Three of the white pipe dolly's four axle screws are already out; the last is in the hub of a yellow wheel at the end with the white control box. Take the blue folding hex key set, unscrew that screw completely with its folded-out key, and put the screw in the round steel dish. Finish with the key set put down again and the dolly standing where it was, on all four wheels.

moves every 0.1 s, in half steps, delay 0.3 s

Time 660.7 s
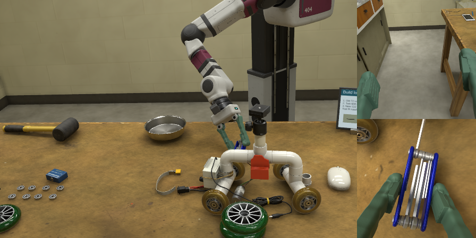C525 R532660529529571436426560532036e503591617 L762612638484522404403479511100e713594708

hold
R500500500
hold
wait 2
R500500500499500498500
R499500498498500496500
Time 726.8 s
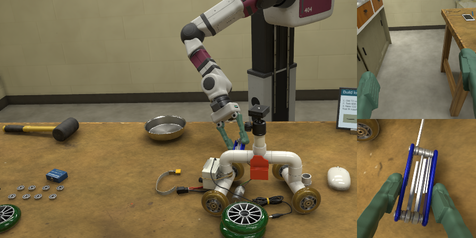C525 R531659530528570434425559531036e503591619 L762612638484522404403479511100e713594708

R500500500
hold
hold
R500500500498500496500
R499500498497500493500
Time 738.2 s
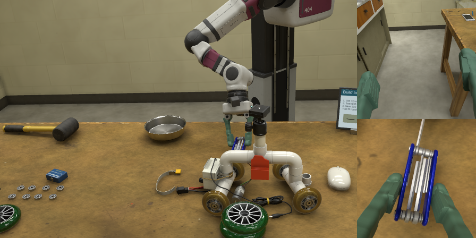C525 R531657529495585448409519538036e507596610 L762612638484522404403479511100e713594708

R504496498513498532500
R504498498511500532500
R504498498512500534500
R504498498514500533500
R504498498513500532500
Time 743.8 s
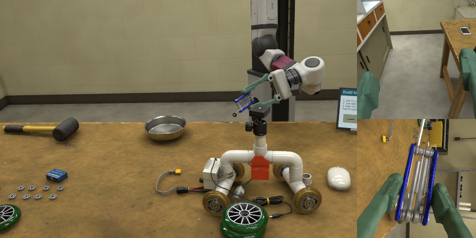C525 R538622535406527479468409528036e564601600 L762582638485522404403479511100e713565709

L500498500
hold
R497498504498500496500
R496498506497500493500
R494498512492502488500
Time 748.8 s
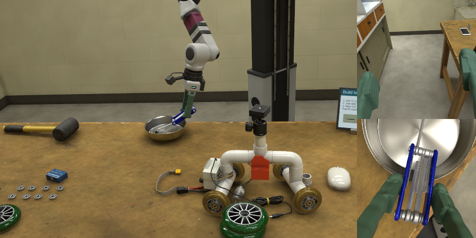C525 R490652584477597497486500599036e503558633 L762582638484522404403479511100e713564708

R488478497504500476500
R486480498502500477500
R488484499502500481500
R493488499503500488500
R497492499501500493500
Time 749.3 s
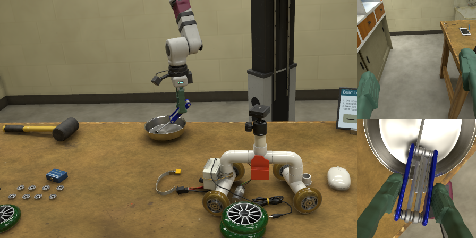C525 R488647584499600500485499599036e497543622 L762582638484522404403479511100e713564708

hold
hold
hold
R504500503501502506500
R507500501499500512500
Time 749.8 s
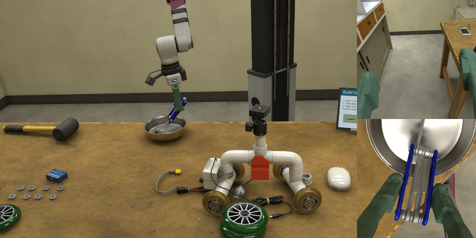C525 R486644583510600501485500599036e496539616 L762582638484522404403479511100e713564708

R511498499498500519500
R515498499496500524500
R518498500496500529500
R519496498495500531500
R519498493494498534500
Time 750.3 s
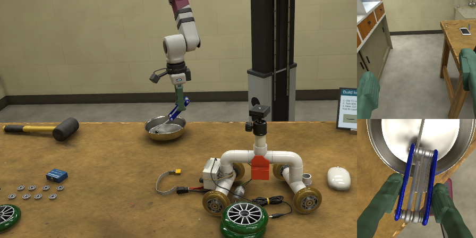C525 R487644583498600501486499599036e496539620 L762582638484522404403479511100e713564708

R523500487492496535500
R530502475492494535500
R538506462493492532500
R549512444493486528500
R558516431494480525500
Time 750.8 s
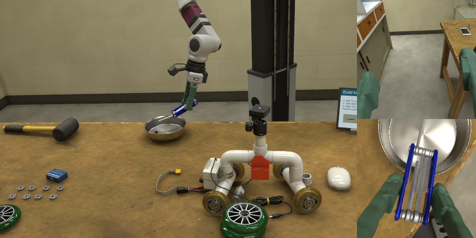C525 R493644582468595495484500599036e499551631 L762582638484522404403479511100e713564708

R562520424493480523500
R562522424493480523500
R557528429495480522500
R553536435494480520500
R536550459494486512500
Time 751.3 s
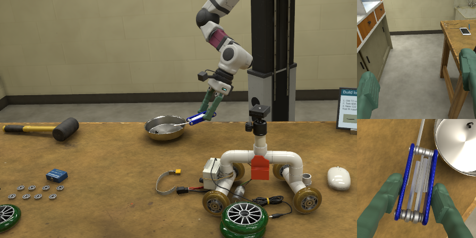C525 R506647567450585484471501596036e518580631 L762582638485522404403479511100e713564708

R515558484497494504500
R503548496
R498532501
R498518501
R498512501
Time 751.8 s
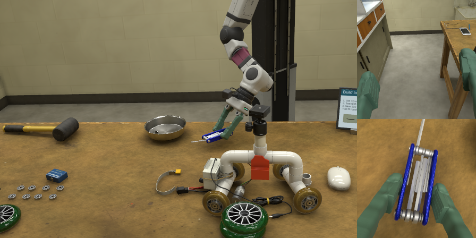C525 R518660553441576473459500591036e538595623 L762582638484522404403479511100e713564708

R498508501
R498506501
R500504500
hold
hold
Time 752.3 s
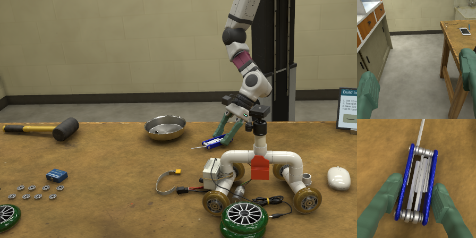C525 R518665553441576473459500591036e540596621 L762582638484522404403479511100e713564708

hold
R501500502500500500530
hold
R500498500
hold
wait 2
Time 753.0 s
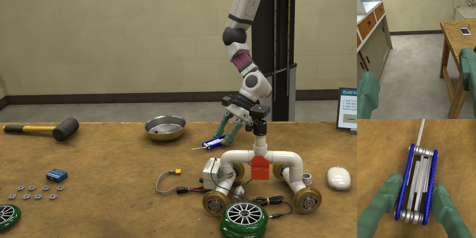C525 R518666553441576473458500591037e541596621 L762582638484522404403479511100e713564708

hold
hold
R501494502
R504482503
R506464504
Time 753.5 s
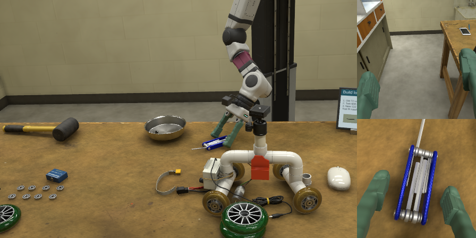C525 R518665553441576473458500591066e540596621 L762582638484522404403479511100e713564708

R511448504
R516438506
R519432508
R519432508
R519436508
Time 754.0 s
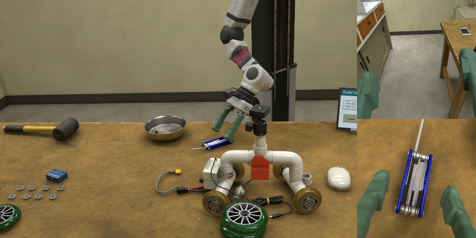C525 R519658554442576473458501591066e538595624 L762582638484522404403479511100e713564708

R517448508
R512464506
R506480504
R503492501
hold
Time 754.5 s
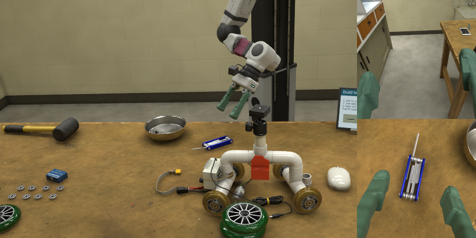C525 R525641557442577473458501591066e536594628 L762582638484522404403479511100e713564708

hold
hold
hold
hold
hold
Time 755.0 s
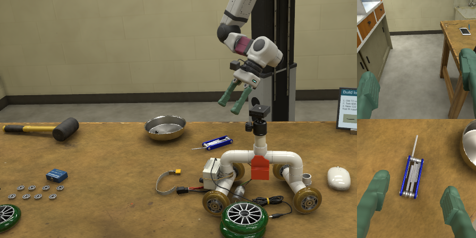C525 R526638557441576473458500591066e536594628 L762582638484522404403479511100e713564708

hold
hold
hold
hold
hold
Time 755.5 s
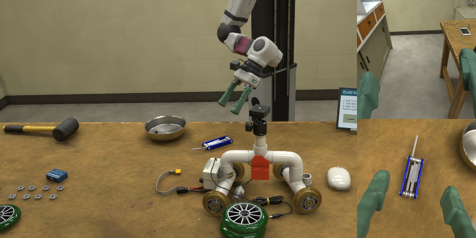C525 R526638557441576473459500591066e536594628 L762582638484522404403479511100e713564708

done
